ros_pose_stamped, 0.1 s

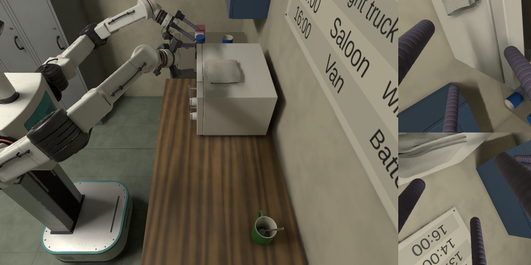R 682 258 1259, 57 71 -41, -82 51 -25, 100. L 703 472 1231, 83 -15 -53, -52 10 -85, 100. Camera 725 -676 1842, 1 66 -75, 100 -1 0
right_pose: {position: {x: 0.6816, y: 0.2576, z: 1.2585}, orientation: {x: -0.465, y: 0.700, z: 0.162, w: 0.517}}
right_gripper: {position: 0.0996}
left_pose: {position: {x: 0.7031, y: 0.4723, z: 1.2307}, orientation: {x: -0.560, y: 0.672, z: -0.372, w: 0.310}}
left_gripper: {position: 0.0997}

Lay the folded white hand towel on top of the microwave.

finished: true
